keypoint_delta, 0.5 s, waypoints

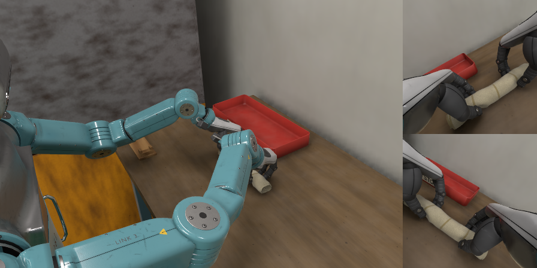R 96 647 803, -15 96 24, 85 0 53, 24, tips 15 24 125, 21 64 125, 3 63 126. L 44 646 905, 14 96 -26, -89 0 -45, 24, tips 16 -23 125, 24 -61 126, 5 -62 126. Base. Camera 1547, -5 52 85, 100 9 0

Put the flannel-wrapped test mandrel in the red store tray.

R500480500513499508487500492t503533488i499479493m501488495 L501481499511501507485501494t502465489i497521492m500512495 B500500500
